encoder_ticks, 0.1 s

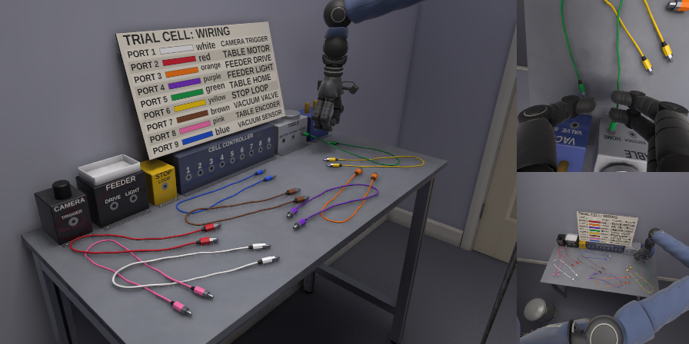R joints 94 83 -115 94 -69 -2 25, 580 -754 75, 1 -1 -100, 25 97 0, 20, tips 0 -22 159, 15 21 160, -15 20 160. Torso joints 793. Camera 330 552 505, 33 -85 -41, -93 -36 0
3118,2987,743,3113,1265,2030,2334,20,0,-22,159,15,21,160,-15,20,160,793

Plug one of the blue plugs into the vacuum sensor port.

3115,3013,748,3097,1258,2033,2243,20,0,-23,158,15,21,160,-15,20,160,793
